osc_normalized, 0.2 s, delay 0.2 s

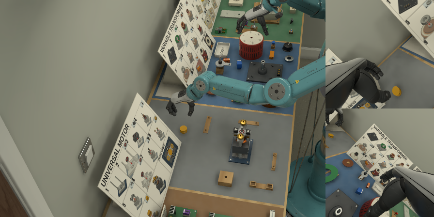R 419 -209 1049, 0 0 -100, 100 0 0, 96, tips 15 -12 123, 21 106 124, 4 106 125. L 635 229 960, 0 0 -100, -100 0 0, 44, tips 16 -17 124, 24 -76 125, 6 -76 126. Base. Camera 262 1402 2280, 25 -65 -72, -96 -26 -10

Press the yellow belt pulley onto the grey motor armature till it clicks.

[0.000, 0.000, 0.000, 0.000, 0.000, 0.000, -1.00, 0.000, 0.000, 0.000, 0.000, 0.000, 0.000, 0.000, 0.000, 0.000, -0.001, 0.000, -0.085, 0.000, 0.000, 0.000, 0.09, 0.000, 0.000, 0.000, 0.000, 0.000, 0.000, 0.000, 0.000, 0.000, 0.000, 0.000, 0.000]
